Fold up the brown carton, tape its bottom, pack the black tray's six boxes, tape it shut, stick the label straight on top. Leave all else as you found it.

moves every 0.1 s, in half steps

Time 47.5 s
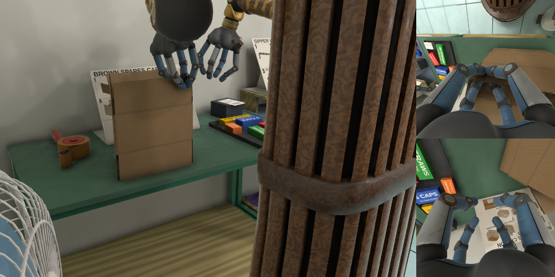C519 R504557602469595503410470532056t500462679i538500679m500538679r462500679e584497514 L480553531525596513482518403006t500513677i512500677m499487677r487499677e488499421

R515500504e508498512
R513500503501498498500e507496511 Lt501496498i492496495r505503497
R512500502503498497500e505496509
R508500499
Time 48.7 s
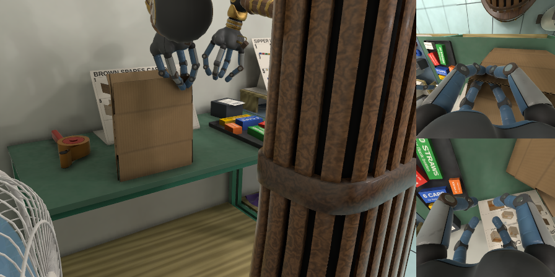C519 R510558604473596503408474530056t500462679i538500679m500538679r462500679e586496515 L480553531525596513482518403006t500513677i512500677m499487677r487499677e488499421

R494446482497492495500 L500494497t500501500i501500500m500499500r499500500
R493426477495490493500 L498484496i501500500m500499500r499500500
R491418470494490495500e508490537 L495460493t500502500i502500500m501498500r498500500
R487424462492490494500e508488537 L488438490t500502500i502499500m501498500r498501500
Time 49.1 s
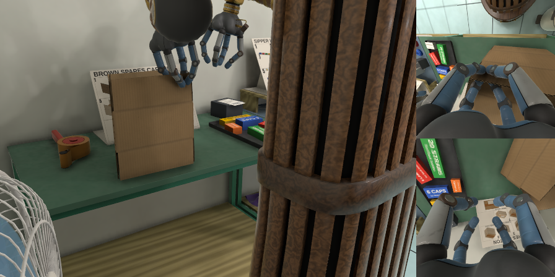C519 R508542599477597498405478524056t500462679i538500679m500538679r462500679e587495520 L479549531525596513482518403010t500515678i514501677m499486677r485499677e487500422

R483442448492492494500 L473436489t500505500i505499500m501495500r495501500
R475460432491494495500 L456446485499500502500t500511501i513499501m500489501r487501501
R471478421491496495500 L430462482497500503500t500516501i520499501m500483501r483500501
R471486421493496497500 L410474481499500504500t500515500i520500501m500481501r482500501
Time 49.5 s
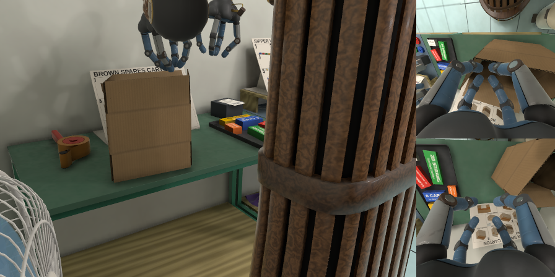C519 R504533586481598492404483521056t500462679i538500679m500538679r462500679e585495519 L470537528524596513481518403029t500525678i525500678m500476678r475500678e485499424

R478492438494498498500 L403482481498500506500t500512500i513500501
R486496460497498497500 L404484479498500506500r493500501
R495498481 L407484482498498506500
R501498493498500499500 L413486484498498506500
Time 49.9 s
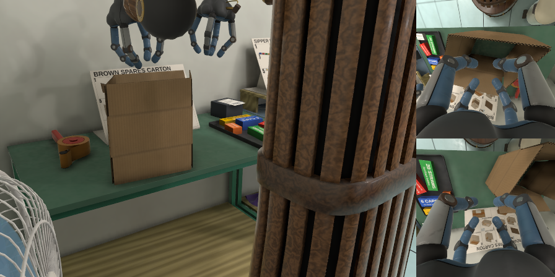C519 R500532577483598490403485520056t500462679i538500679m500538679r462500679e583496515 L448533524520597512481516403055t500537678i537500678m500463678r463500679e480498428

L433488487498500506500
L456492491499500504500
L479496494
hold
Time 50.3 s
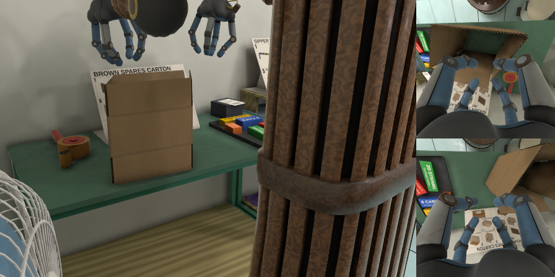C519 R500532577483598489403486520056t500462679i538500679m500538679r462500679e583496515 L437532523518598512481515403055t500537678i537500679m500463678r463500679e476497430

hold
hold
hold
hold
R501500498 L500498497
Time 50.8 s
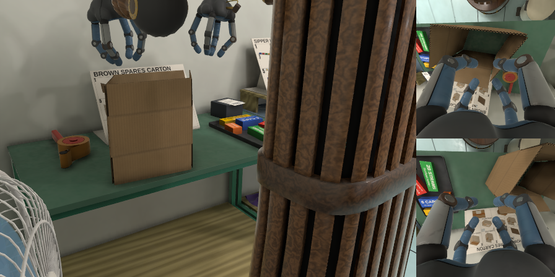C519 R500532577483598489403486520056t500462679i538500679m500538679r462500679e583496515 L437532523518598511481515403055t500537678i537500679m500463678r463500679e476497430

hold
hold
hold
R496502486500506500500 L497502495500506500500
R490504471500512500500 L493506492499512502500
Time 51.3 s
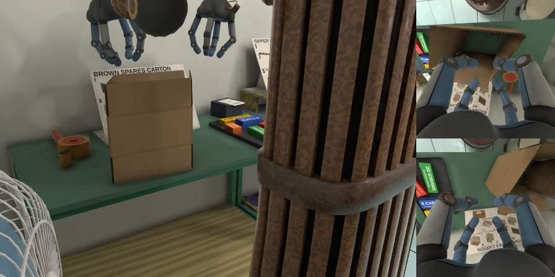C519 R499533575483598489404486524056t500462679i538500679m500538679r462500679e582497514 L436532522518598511478515404055t500537678i537500679m500463678r463500679e476497431

R480508451500522500500 L489510488500522503500
R472512436501530498500 L484512485500530503500
R470512432503532497500 L483512483499530502500
R472510436501530498500 L483512486499528502500e477498500
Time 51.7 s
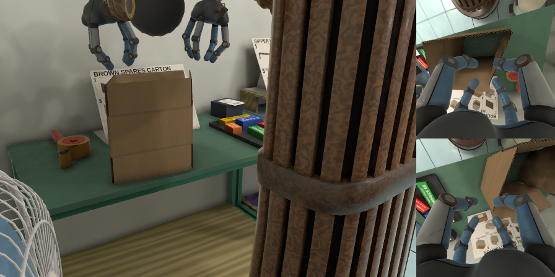C519 R493535562482598494411487544056t500462679i538500679m500538679r462500679e578499500 L433535519518598506458514410055t500537678i537500679m500463678r463500679e475497431

R474512440501528498500 L484512487500528503500e472498493
R474518440501528498500 L483520486500530503500e475498493
R475526439501528498500 L486526489499528502500
R482534452501522498500 L492532491499522502500
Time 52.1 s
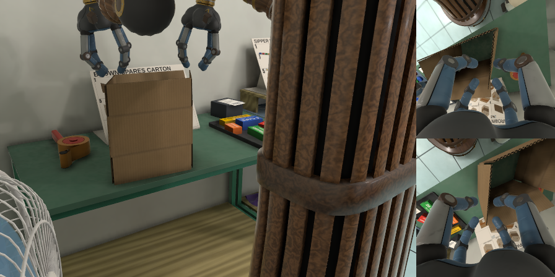C519 R488539551482598497421487561056t500462679i538500679m500538679r462500679e574500484 L429539517518598503441513420055t500537678i537500679m500463678r463500679e470497430

R490538471500512500500e488496460 L495538493500514503500
R497540488500506500500e490496474 L498540496
R501540496 L501538498
R504530498 L503530500
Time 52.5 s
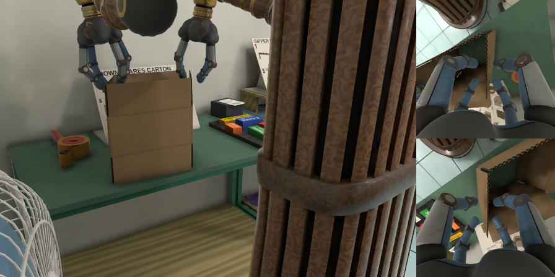C519 R486548547483598499425488565056t500462679i538500679m500538679r462500679e572499477 L428548516517598501436512424055t500537678i537500679m500463678r463500679e471497429

R504518498 L503518500
R503508500 L503508500
hold
L504498498500500500500
hold
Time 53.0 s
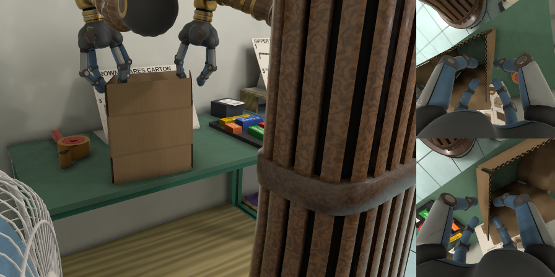C519 R486551547482598499425488565056t500462679i538500679m500538679r462500679e572499476 L428551516517598501436512424055t500537678i537500679m500463678r463500679e472497428

hold
L501498498
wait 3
Rt500504500i496500500m500496500r505500500 Lt500497500i496500500m500503500r504500500
Rt500510500i490500500m500490500r510500500 Lt500491500i491500500m500509500r510500500
Rt500512500i488500500m500488500r512500500 Lt500489500i489500500m500511500r512500500
Rt500512500i488500500m500488500r513500500 Lt500489500i488500500m500511500r512500500
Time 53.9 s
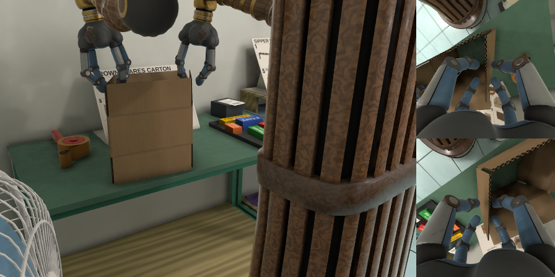C519 R486551547482598499425488565044t500468679i532500679m500533679r468500679e572499476 L428551516517598501436512424046t500532678i533500679m500467679r468500679e472497428

Rt500512500i488500500m500487500r513500500 Lt500489500i488500500m500512500r513500499
Rt500509500i490500500 Lt500489500i488500500m500512500r512500499
Rt500506497i491500496m500491496r509500496 Lt500496500i494500500m500510500r506500500
Rt500501499i498500499m500498499r503500499 Lt500496501i494500500m500506500r499500500
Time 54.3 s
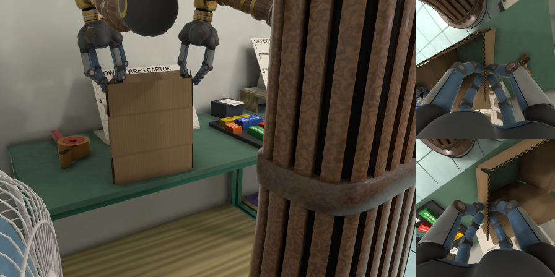C519 R486551547483598499425488565016t500483679i518500679m500518679r482500679e572499476 L428551516517598501436512424016t500518679i518500679m500482679r483500679e472497428

Rt500501500i498500499m500498499r503500499 Lt500497499i495500498m500504498r505500498
Rt500508496i488500494m500488494r512500494 Lt500488494i483500490m500515490r517500490
Rt500517491i476500486m500476486r524500485 Lt500498500i499500500m500501500r501500500
Rt500519488i472500481m499472481r527500481 Lt500499499i498501499m500502499r501500499
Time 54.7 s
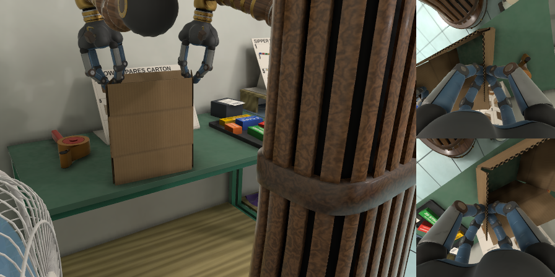C519 R486551547483598499425488565006t500487676i513501676m501513676r488499676e572499476 L428551516517598501436512424008t500514677i513499677m500487677r487501677e472497428

Rt500512493i481499488m499481488r519502488 Lt500494497i490501495m499510495r507498496
R504498498i482499489m498483489 Lt500489493i483501489m499517489r515498491
Ri483499489r517502489 Lt500490495i486501492m499514492r512498493
Rt500510494 Lt500492496i488502493m499512493r510498495
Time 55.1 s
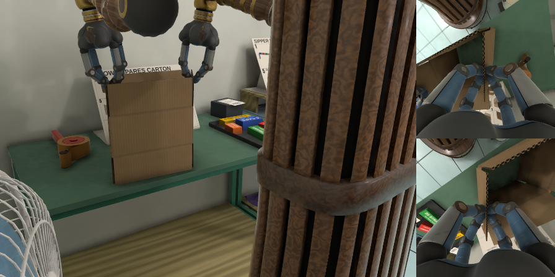C519 R487551547483598499425488565005t500488676i512501676m501512676r489499676e572499475 L428551516517599501436512424006t500513677i512499677m500488677r487501676e472497428

Lt500493496i489502494m499511494r509498495
Ri484498490m498484490r516503490 Lt500494496i490502494m499510494r508497495
Lt500494497i490502495m499509495r507497496
Lt500495497i491502495r506497497
hold
Rr515504490 Lm498509495
Ri484497490 Li492502495m498508496
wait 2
Rm498485491 L504498498i492503495r505496497
hold
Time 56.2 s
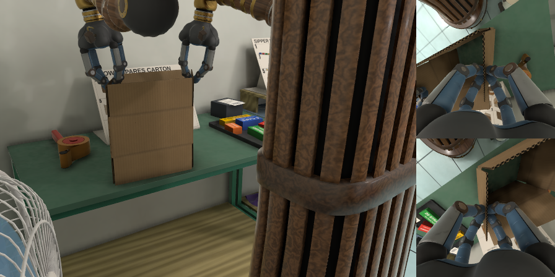C519 R487551547483598499425488565005t500488676i512501676m501512676r489499676e572499475 L428551516517599501436512424007t500514677i513499677m500487677r487501677e472497428

hold
R502492501500496500500 L507492498500496500500
R499488507500490500500 L511486496500492500500
R495486516500478500500 L516484490500480500500
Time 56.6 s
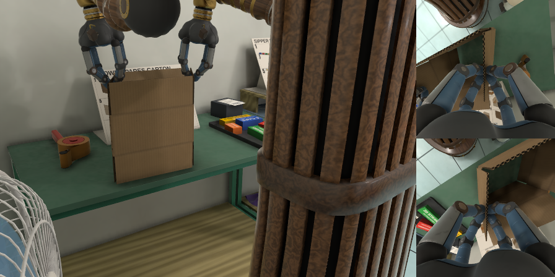C519 R486550549483599498422488561005t500488676i512501676m501512676r488498676e572499478 L429549515517599502440512421007t500514677i513499677m500487677r487501677e473497428

R488486524500466497500t500509495i485496491m497485491r515505491 L521486483500466500500i491503495m498509495r506495497
R484490533501456496500 L526492480500456500500
R478496537500450497500 L529496477500450500500
R474498536500446497500 L532498477501448498500
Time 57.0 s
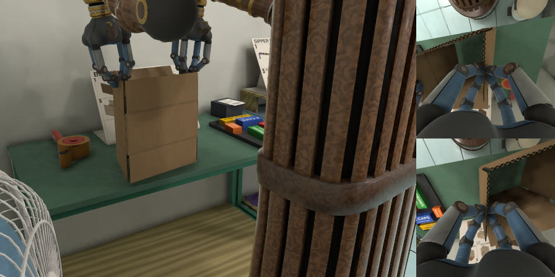C519 R482548556489599494405491530005t500487676i512501676m501512676r488498676e577499504 L435548511515599508471512405007t500514677i513500677m501487677r487501677e481499422

R471498533501446498500r515506491 L532500477501446498500
R468496531503446500500 L532500479500446500500
R467496528503446500500t500508495i486495491m498487492r514507491 L533498481500448500500
R466496527503446500500 L535498485500448500500
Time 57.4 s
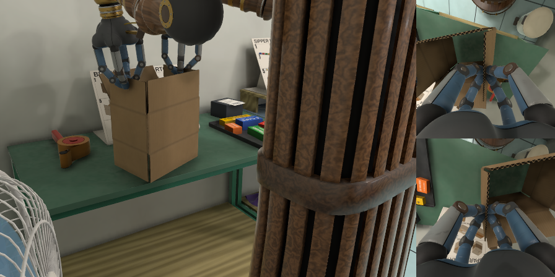C519 R475548563494600493400494493005t500487676i512501676m500512676r488499676e575492528 L441548508511599513507512401007t500514677i513500677m501487677r487501677e492500415

R464498525503448500500 L537500486500446500500
R464498522503448500500 L539500490501446498500
R465496518503446500500 L540500491501448498500t501494497i491504495m496509494r505494497
R462496516504446501500 L541498494500448500500
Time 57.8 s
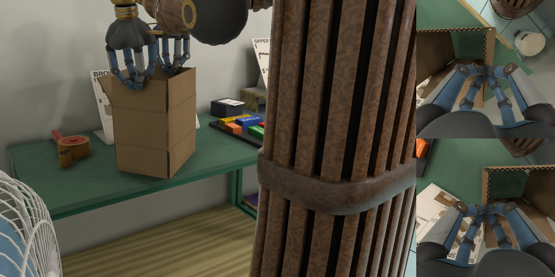C519 R466548569499600494414496449005t500488676i512501676m500512676r488499676e568484543 L450548506504599517551512415007t500514677i513500677m501487677r487500677e502499409

R459498513507448501500 L544498499500446500500e541494487
R454498509507448501500i487494491r513508491 L549498503500446500500
R451496507506446502500 L553498507502448501500
R446496503507446503500 L557500512502448501500e520496485
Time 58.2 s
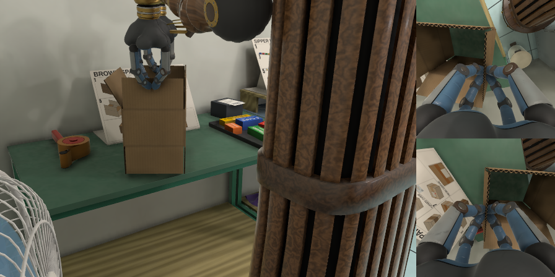C519 R455548572501600499442500418004t500488676i512501675m500512676r488499676e559475553 L461548507497599517581512443007t500513677i513500677m501487677r487500677e511498405

R444498499507448503500 L559500516503448500500e503500490
R448500494507452503500t500509495i485494492m498486492r515508491 L556500519501450498500e498502499
R455502492506456505500e463482504 L547502522500456500500
R469506491505468504500i485493491m498486491r516508490 L533506516500468500500
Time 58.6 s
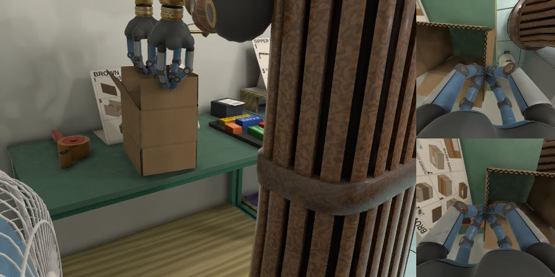C519 R444549571498600503475503403004t500488676i512501676m500512676r488499676e549469556 L472549512491599514596512475007t500513677i513500677m501487677r487500676e512497404

R483510492503482503500 L522510510503480500500
R494510495500492503500t500508495i486493491m498487492r514509491 L512510504
R500506497i487493492m498488493r513509492 L504508498500498500500t501495497m495510495
Lt501495497
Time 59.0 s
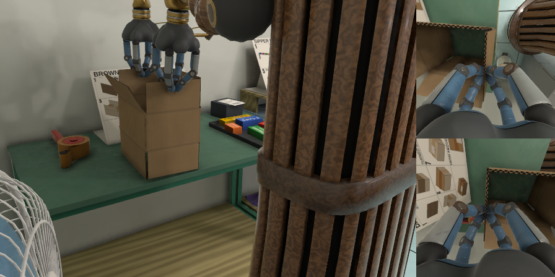C519 R442551570497600504480503402004t500488676i512501676m500512676r488499676e547469556 L474551513490599514597512481007t500513677i513500677m501487677r487500676e513497405

R501500498502500501500t500507495i488493492m498489493 Lt501495497
Lt501495497
Rt500507496i489492493 Lt501495497
Rt500508496i487492492m498488493r514509491 Lt501495497
Rt500509495i486492491m498487492r515509490 Lt501494497
L500498497t501494497
Lt502494497m494510494
Rt500508495i487492492m498488493r514510491 Lt502494497
Lt502495497r504495498
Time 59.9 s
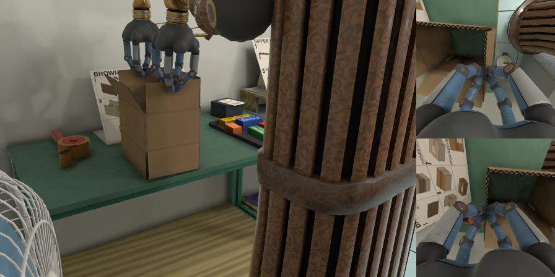C519 R442551571497600504480503402004t500488676i512501676m500512676r488499676e547469556 L474551513490599514597512481007t500513677i512500677m501487677r487500677e513497405

Lt502495497i492504496
Lt502495497m494509495
R503498497500500500500t500504498i494496496m499494497r507504496 L498500499t501497499i496502498m497505498r502497499
R505500494500502500500t500500501i499500500m500499500r501500500 L497498500502502501500t500499500i500500499m501500500r501500500
R508500491498504499500t500499500i501500500m500501500r499500500 L496496505503506503500t500501500i501500500m500499500r499500500
R508500486498508499500t500498500i501500500m500502500r498501500 L494496508504508501500t500502500i501500500m500498500r498500500
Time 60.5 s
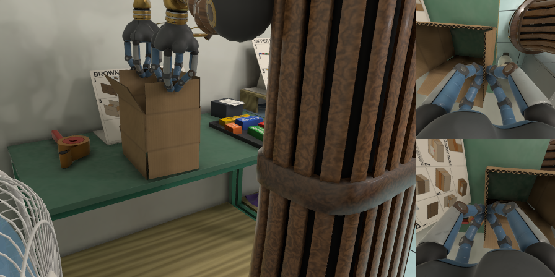C519 R443551570498600504478503402007t500486677i513501676m501513676r487498677e548469555 L473551514490598515597513479009t500514678i514499678m502486678r487501677e512497405

R511500480498510499500t500498499i502499499m500502499r498501499 L491496511504510501500t500502499i502501499m499498499r497499499
R512500479497510497500t500498499i503499499m500503499r497501499 L492496514505510504500t500502499i503500499m499497499r497499499
R516502474494508498500t500490500i512499501m500510501r489502501 L491498518511508506500t500509499i510500500m499490500r489499500
R519506467491504495500t500483501i516500502m500515502r482503501 L486500524517506508500t500515500i515500502m498482501r481499502
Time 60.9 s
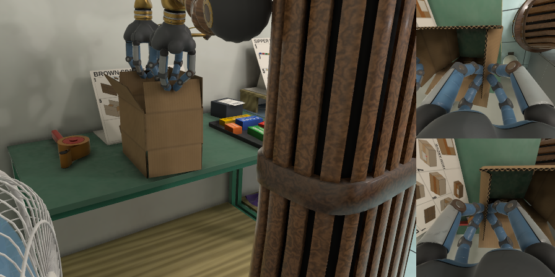C519 R445551567499600502471502404012t500483677i515500675m501515675r483497677e549472553 L471550517489598519595516473016t500520678i516500677m501483677r483501676e512498405

R523510459488502493500t500481501i514500503m500514503r481504502 L485504529521502512500t500515499i514500502r479499502
R523518455485500490500t500485501i509500502m499510502r484506501 L482510532526500513500t500511499m500491501r482497502e508498481
R522526456485500493500t500494501r490507501 L483518530524500512500r492499501
R518534461488500493500t500503500i498500499m500497499r502504499 L483524530518500509500t500501500i499500499m500502500r501500500
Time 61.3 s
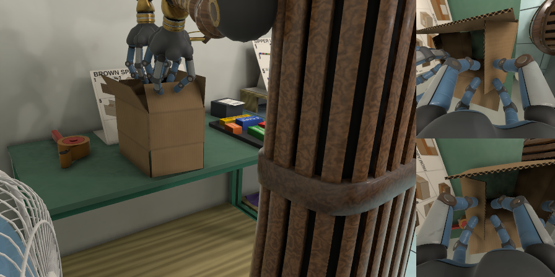C519 R450555557503600492469493405049t500462678i531500678m500530678r460497678e550474551 L467552524482592536593528475048t500536677i531500679m500468678r461500678e514497401

R515534468492498494500t500509498i492500497m500492497r513503497 L484524526512500507500t500494499i492500496m500508497r511500497
R510526478495498496500t500510497i491500496m500491496r516502496 L489522520t500492499i491500496m500509497r513499497
R506516487t500507498i492500497m500493497r514502497 L494514511i491500496m500508496r512499496
Rt500504499i495500498m500495498r508501498 L497508503i494501498m500504498r507499498
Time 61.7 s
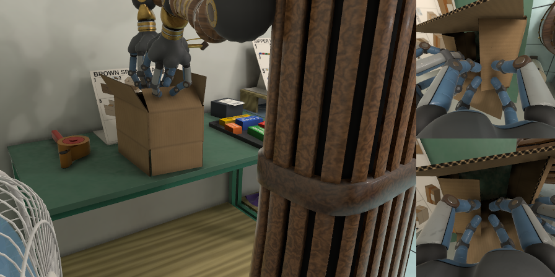C519 R452560552506599488470491405032t500471676i523500675m500522675r473500675e550476548 L465556529480589540592532476038t500531676i525498676m501474676r471501676e512497402

R503500497t500504499i496500498m500496498r505500498 Lt500500501i498502500m499500500r500499501
Rt500496503i510500504m500511504r493500504
Rt500494504m500512505 Lt500500501i498502500m499500500r499500501
Rt500492505i511500505 Lt500499500
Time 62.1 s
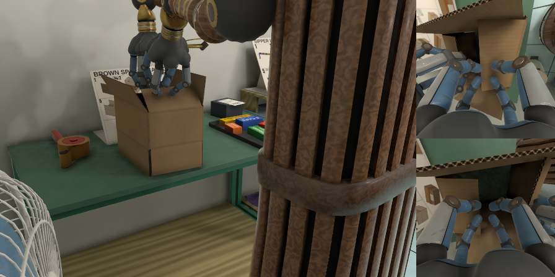C519 R452560552506599488470491405036t500472677i527500677m500527677r472500677e550476548 L464556529480589540592532476037t500531677i524498676m501474676r473500676e512497402

Rt500495503i503500502m500503502r497500502 Li497502500m499501500
R500506503t500503501i497500501m500496501r503500501 L501514498
R499516504t500505500m500495500 L501524498497498500500
R497528507t500505500i495500500m500494500r504499500 L501540496490498497500t500499500m500502499r501501500
